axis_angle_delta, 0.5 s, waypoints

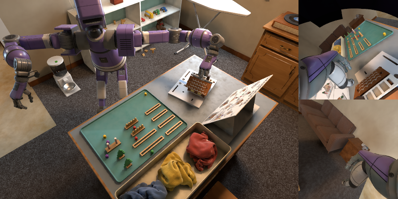R 458 -367 1001, 0 0 -100, 90 -43 0, 34, tips 15 22 125, 24 71 126, 6 71 125, -10 40 66. L 266 667 1016, 12 9 -99, -78 63 -4, 29, tips 15 -25 124, 24 -69 125, 6 -69 125, -10 -40 66. Base. Camera 1143 317 1816, -65 1 -76, 1 100 -1

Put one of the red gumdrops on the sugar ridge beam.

right position: 0.0 0.0 0.1; rotation: 0.53 -0.84 0.06 0.1; gripper: 3.4; thumb: 0.0 0.0 0.0; index: 0.0 0.0 0.0; middle: 0.0 0.0 0.0; ring: 0.0 0.0 -0.1
left position: 12.7 -16.0 -2.1; rotation: 0.04 -0.10 -0.99 8.1; gripper: 2.9; thumb: 0.0 0.0 0.0; index: 0.0 0.0 0.0; middle: 0.0 0.0 0.0; ring: 0.0 0.0 0.0
base: 0.0 0.0 0.0
